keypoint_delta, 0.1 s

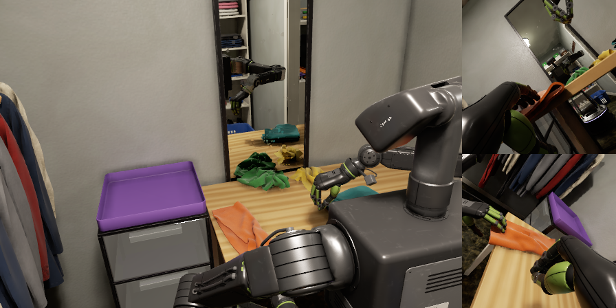R 257 628 988, -17 98 10, -98 -17 4, 0, tips 14 43 123, 21 51 126, 4 49 124, -13 51 122, -28 53 109. L 89 804 867, -17 53 83, 10 85 -52, 83, tips 15 2 124, 21 -96 126, 4 -96 126, -12 -97 122, -27 -96 107. Base. Camera 1580, -2 40 92, 100 6 0

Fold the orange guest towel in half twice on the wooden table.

R500500500t502514494i499491497m500497498r500500500 L500500501499495503500506497t500494501i500501500m500501500r500506500l500503501 B500500500
